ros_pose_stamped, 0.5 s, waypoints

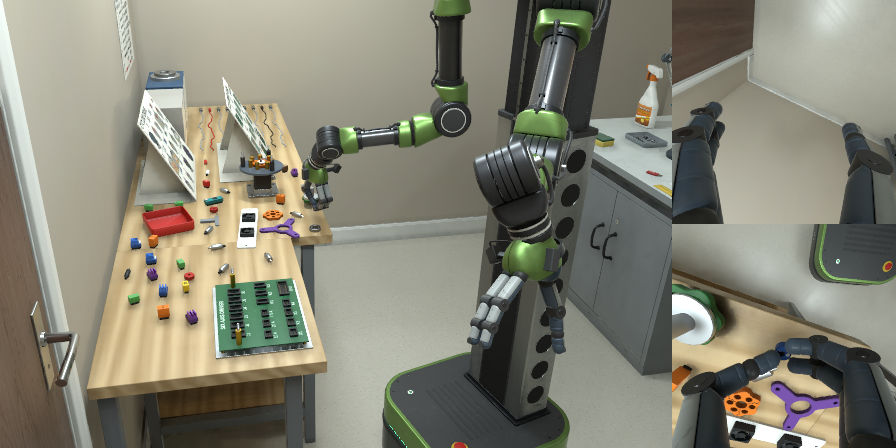R 357 -404 832, 0 2 -100, -18 98 2, 5, tips 0 -12 129, 12 10 130, -12 10 131. L 532 686 1109, 33 34 -88, -94 6 -33, 126, tips 0 75 145, 12 -74 147, -12 -74 147. Base. Camera 1101 1258 1654, -40 -81 -43, -90 44 1
right_pose: {position: {x: 0.3569, y: -0.4045, z: 0.8318}, orientation: {x: 0.089, y: -0.996, z: -0.010, w: 0.001}}
right_gripper: {position: 0.0052}
right_thumb: {thumb_x: 0.0000, thumb_y: -0.0124, thumb_z: 0.1286}
right_index: {index_x: 0.0115, index_y: 0.0097, index_z: 0.1303}
right_middle: {middle_x: -0.0115, middle_y: 0.0101, middle_z: 0.1310}
left_pose: {position: {x: 0.5319, y: 0.6863, z: 1.1088}, orientation: {x: -0.685, y: 0.686, z: 0.004, w: 0.247}}
left_gripper: {position: 0.1261}
left_thumb: {thumb_x: 0.0000, thumb_y: 0.0752, thumb_z: 0.1454}
left_index: {index_x: 0.0115, index_y: -0.0741, index_z: 0.1465}
left_middle: {middle_x: -0.0115, middle_y: -0.0741, middle_z: 0.1465}
base: {forward: 0.0000, left: 0.0000, turn_left: 0.000}

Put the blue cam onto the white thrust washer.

right_pose: {position: {x: 0.3647, y: -0.4359, z: 0.9335}, orientation: {x: 0.083, y: -0.997, z: -0.008, w: -0.003}}
right_gripper: {position: 0.0000}
right_thumb: {thumb_x: 0.0000, thumb_y: -0.0095, thumb_z: 0.1272}
right_index: {index_x: 0.0115, index_y: 0.0078, index_z: 0.1292}
right_middle: {middle_x: -0.0115, middle_y: 0.0082, middle_z: 0.1294}
left_pose: {position: {x: 0.5318, y: 0.6863, z: 1.1089}, orientation: {x: -0.684, y: 0.686, z: 0.004, w: 0.248}}
